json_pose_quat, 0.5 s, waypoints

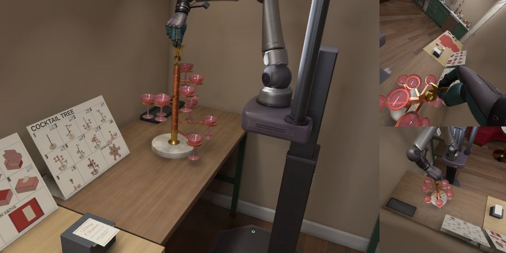R 501 10 510, 0 1 -100, -8 100 1, 0, tips 14 39 123, 23 52 125, 6 52 124, -10 43 56, -22 41 51. Base. Camera -151 1326 775, 37 -84 -41, -90 -42 6
{"arm": {"position": [0.501, 0.010, 0.510], "rotation": [0.001, 0.038, -0.999, -0.006], "gripper": 0.000, "thumb": [0.014, 0.039, 0.123], "index": [0.023, 0.052, 0.125], "middle": [0.006, 0.052, 0.124], "ring": [-0.010, 0.043, 0.056], "little": [-0.022, 0.041, 0.051]}, "base": [0.000, 0.000, 0.000]}

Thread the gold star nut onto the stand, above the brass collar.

{"arm": {"position": [0.503, 0.009, 0.505], "rotation": [0.017, 0.038, -0.998, -0.040], "thumb": [0.018, 0.065, 0.111], "index": [0.020, 0.039, 0.119], "middle": [0.005, 0.039, 0.117], "ring": [-0.011, 0.043, 0.056], "little": [-0.021, 0.040, 0.053]}}
